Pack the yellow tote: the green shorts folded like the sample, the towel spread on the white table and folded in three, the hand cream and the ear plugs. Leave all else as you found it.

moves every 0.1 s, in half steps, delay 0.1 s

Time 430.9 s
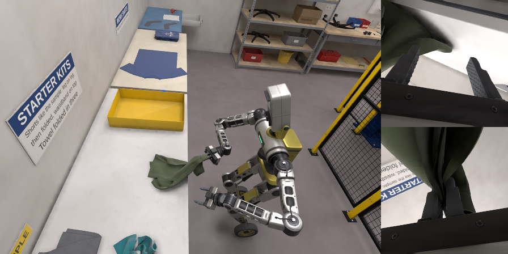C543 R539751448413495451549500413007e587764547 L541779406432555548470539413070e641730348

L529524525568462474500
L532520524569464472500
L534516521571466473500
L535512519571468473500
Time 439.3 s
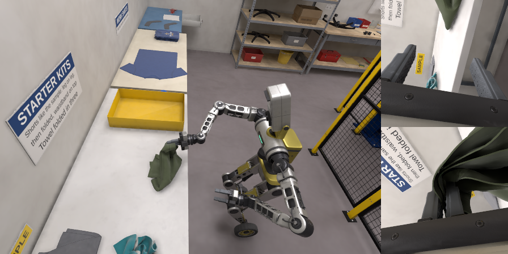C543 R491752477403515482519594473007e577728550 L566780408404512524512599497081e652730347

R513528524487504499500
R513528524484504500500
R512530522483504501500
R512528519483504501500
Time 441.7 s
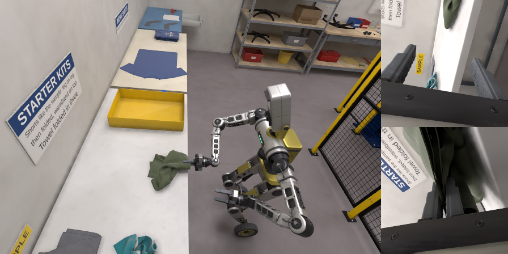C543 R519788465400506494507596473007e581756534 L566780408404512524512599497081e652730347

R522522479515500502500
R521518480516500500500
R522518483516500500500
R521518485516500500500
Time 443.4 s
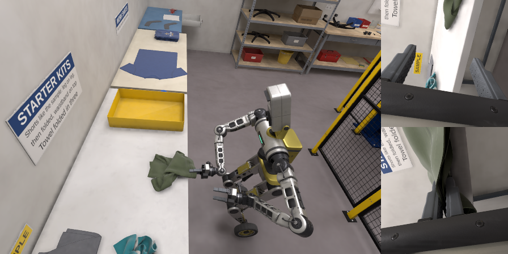C543 R530797457400504495504600500007e584760524 L562777410404519523518598496081e650730347

L454468526494498475500
L453466527494498475500
L452464529494498475500
L451466526495498474500e430500515
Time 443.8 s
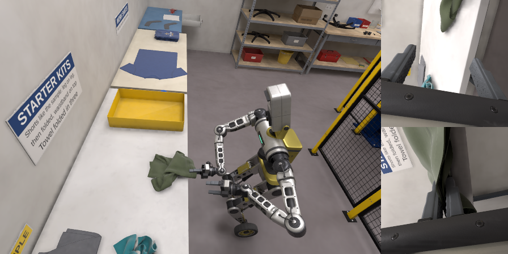C543 R530797457400504495504600500007e584760524 L552770416409536520535593492081e641733348

L454468526495498474500
L458468526494498475500
L464472525495498478500
L467476520494498482500
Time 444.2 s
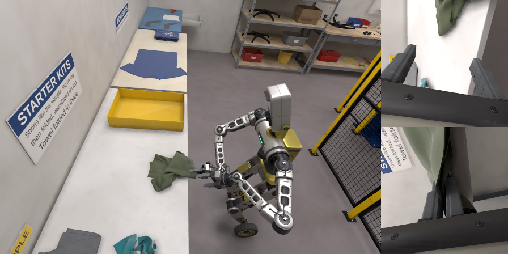C543 R530797457400504495504600500007e584760524 L542762421417553517552585490081e626731352

L481486512
L493494503499500497500
L500498500
hold
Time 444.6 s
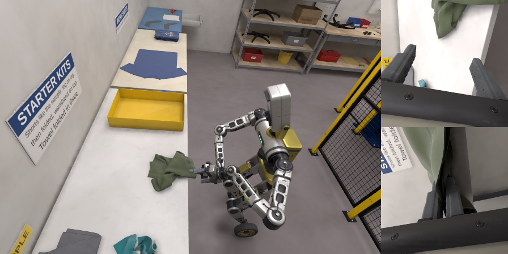C543 R530797457400504495504600500007e584760524 L538760423420558516557581488081e621730354

hold
R500502500500500500523
R500506500500500500540
R501508498500500500535
R504508500500500500510
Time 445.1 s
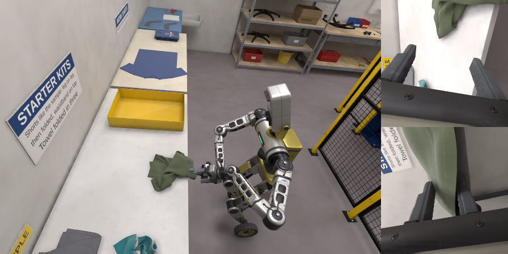C543 R530797457400504495504600500050e584761524 L538760423420558516557581488081e621730354

R521504501
R538500500
R555500498
R566500500
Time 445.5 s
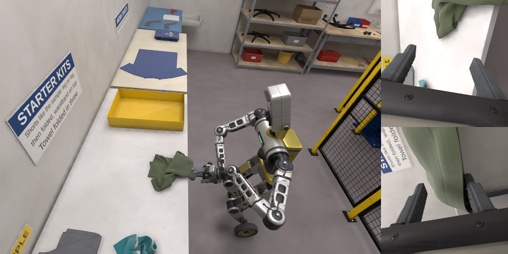C543 R536798457400504494504600500055e585763524 L538760423420558516557581488081e621730354

R570500501e507510493
R564500499
R539500498
R514500499
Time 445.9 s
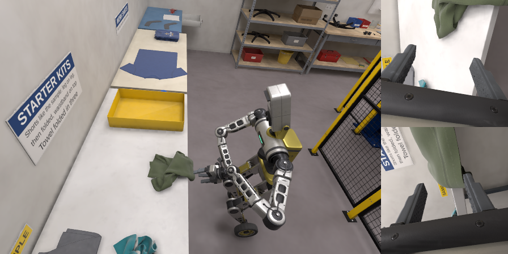C543 R549798457400505494505600500055e587765523 L538760423420558516557581488081e621730354

hold
hold
hold
hold
R502500501493500500500 L502504501
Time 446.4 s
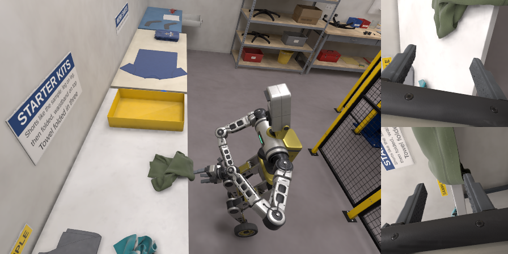C543 R550798457400504495504600500055e587765523 L538760423420558516557581488081e621730354

R502500504484500500505 L503506502501500503500
R506502506480500497500 L505508503
R506500506480500497497 L505508503501500503500
R505500508478500498500 L506510501501500503500
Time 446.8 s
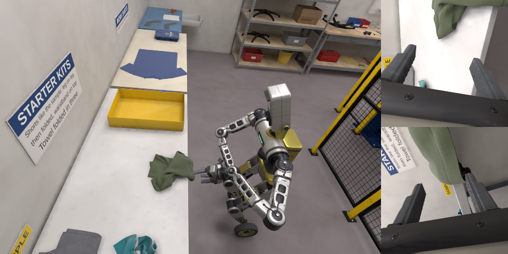C543 R551798458400505494506599487058e587766525 L539761424419557516555582489081e622731354

R505500508478500498500 L504510500501500503500
R505502508476500497500 L505510503501500503500
R505500508475500499500 L505510503501500505500
R505500508473502498500 L505510503
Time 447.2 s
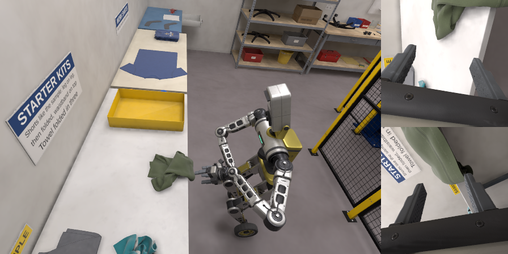C543 R552798460400506493508595470057e588768528 L540763424418554517553584489081e623732353

R507500507473502498504 L506510501501500503500
R506500509473500498500 L505510503502500504500
R505500510473500498500 L507512504501500505500
R505500508472500497500 L507512504501500505500
